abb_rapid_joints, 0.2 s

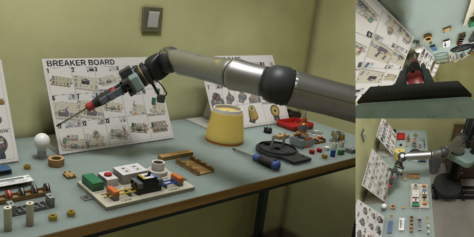R joints -8 80 -81 52 -52 -63 -71, 884 -160 180, 80 20 -56, -25 97 0, 33. Torso joints 490. Camera 601 1122 500, 5 -96 -27, -99 -7 9
MoveAbsJ [-7.8,79.8,-80.7,51.7,-52.2,-62.7,-71.1], vmax, fine, tool0;
g_MoveTo 32.8;
Set_torso [490.0];

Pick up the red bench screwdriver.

MoveAbsJ [-7.7,79.3,-80.9,51.6,-52.5,-63.0,-70.6], vmax, fine, tool0;
g_MoveTo 0.0;
Set_torso [462.4];
